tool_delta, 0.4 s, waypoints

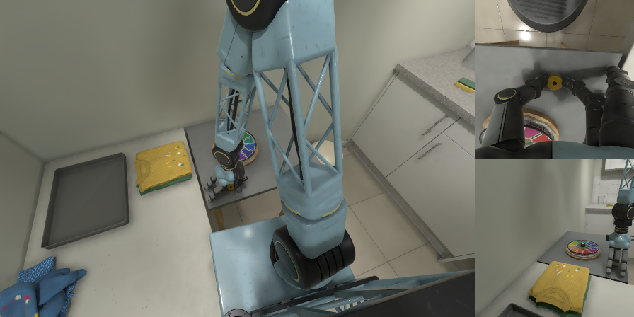R -30 801 397, 1 100 0, -94 1 -34, 25, tips 0 -25 176, 30 101 174, 0 23 178, -30 102 174. Camera 825, 0 83 56, 100 0 0

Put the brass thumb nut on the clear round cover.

R500500485500500500485t500510497i500498501m500485495r500506496
